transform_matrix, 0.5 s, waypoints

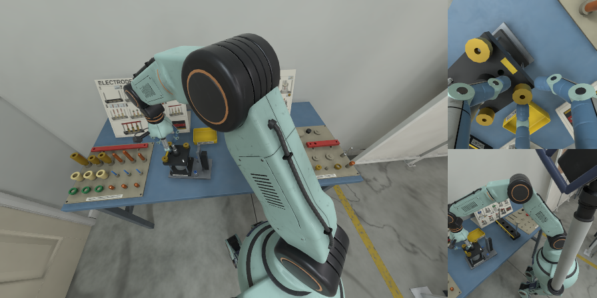R 491 237 1010, 0 0 -100, 99 -10 0, 36, tips 0 -25 146, 22 13 146, -22 13 146. Base. Head -24 54. Camera 39 180 1520, 53 -24 -81, -41 -91 0
matrix: 0.100 0.995 0.001 0.491 0.995 -0.100 -0.003 0.237 -0.003 0.002 -1.000 1.010; gripper: 0.036; thumb: 0.000 -0.025 0.146; index: 0.022 0.013 0.146; middle: -0.022 0.013 0.146
base: 0.000 0.000 0.000
head: -0.419 0.948

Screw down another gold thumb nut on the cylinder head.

matrix: 0.102 0.995 0.001 0.491 0.995 -0.102 -0.004 0.236 -0.004 0.001 -1.000 1.011; gripper: 0.028; thumb: 0.000 -0.021 0.146; index: 0.019 0.011 0.146; middle: -0.019 0.011 0.146
